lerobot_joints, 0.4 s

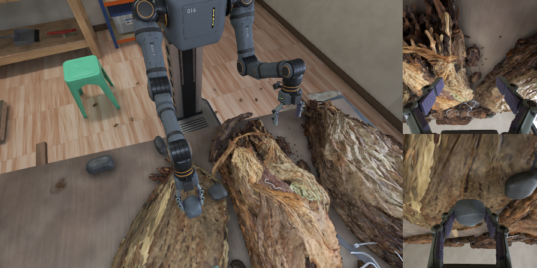R joints 49 7 53 5 -73 1, 750 -287 107, 49 -4 -87, 9 100 0, 59. L joints 28 -1 102 -1 -109 0, 591 216 161, 37 0 -93, 0 100 0, 106. Torso joints 647. Camera 955 -349 896, -50 22 -84, 39 92 2
{"right_j1.pos": 49.3, "right_j2.pos": 7.1, "right_j3.pos": 53.2, "right_j4.pos": 4.7, "right_j5.pos": -73.2, "right_j6.pos": 0.6, "right_grip.pos": 56, "left_j1.pos": 28.1, "left_j2.pos": -0.5, "left_j3.pos": 102.4, "left_j4.pos": -0.8, "left_j5.pos": -108.6, "left_j6.pos": -0.2, "left_grip.pos": 100, "t1.pos": 647.5}

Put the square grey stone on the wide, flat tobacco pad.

{"right_j1.pos": 54.6, "right_j2.pos": 6.3, "right_j3.pos": 34.6, "right_j4.pos": 3.6, "right_j5.pos": -59.0, "right_j6.pos": 1.0, "right_grip.pos": 42, "left_j1.pos": 28.1, "left_j2.pos": -0.4, "left_j3.pos": 102.5, "left_j4.pos": -0.6, "left_j5.pos": -108.7, "left_j6.pos": -0.2, "left_grip.pos": 100, "t1.pos": 647.6}
